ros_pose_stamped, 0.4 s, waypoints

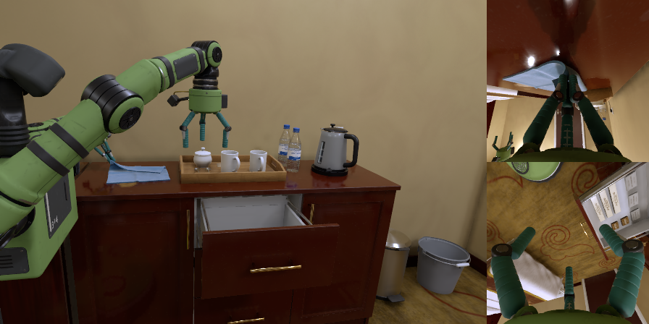R 468 60 482, 0 0 -100, 0 100 0, 102. L 119 699 270, 54 -19 -82, -1 97 -24, 5. Camera 384 -742 659, 23 94 -26, 97 -22 5
right_pose: {position: {x: 0.4683, y: 0.0597, z: 0.4819}, orientation: {x: 0.000, y: 1.000, z: 0.000, w: 0.001}}
right_gripper: {position: 0.1019}
left_pose: {position: {x: 0.1190, y: 0.6989, z: 0.2697}, orientation: {x: -0.039, y: 0.953, z: -0.114, w: 0.280}}
left_gripper: {position: 0.0047}

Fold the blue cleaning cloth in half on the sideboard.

right_pose: {position: {x: 0.4684, y: 0.0593, z: 0.4817}, orientation: {x: 0.000, y: 1.000, z: 0.000, w: 0.000}}
left_pose: {position: {x: 0.1161, y: 0.7057, z: 0.2657}, orientation: {x: -0.039, y: 0.953, z: -0.113, w: 0.279}}
left_gripper: {position: 0.0000}
